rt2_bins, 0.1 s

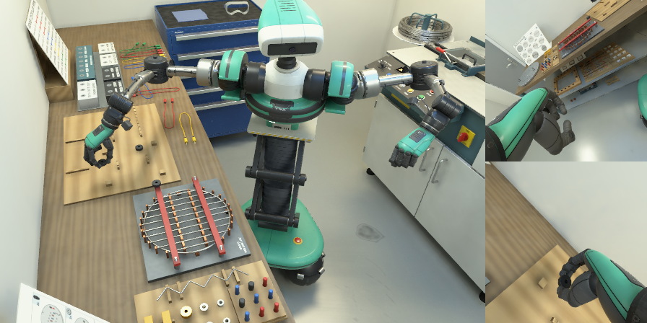R 500 -563 96, 2 0 -100, 71 -71 1, 20, tips 15 28 124, 24 61 126, 7 66 125, -10 42 57, -22 42 51. L 370 421 163, 1 0 -100, -68 73 -1, 5, tips 18 -32 106, 18 -61 108, 6 -44 74, -10 -41 66, -22 -39 59. Base. Camera 1446 130 965, -76 -16 -63, -22 98 1

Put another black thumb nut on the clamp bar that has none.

0 125 146 128 128 128 122 240 128 128 128 128 128 128 128 128 128 128 129 127 128 128 128 128 128 128 128 128 128 240 128 128 128 128 128 128 128 128 128 128 128 128 128 128 128 128 128 128
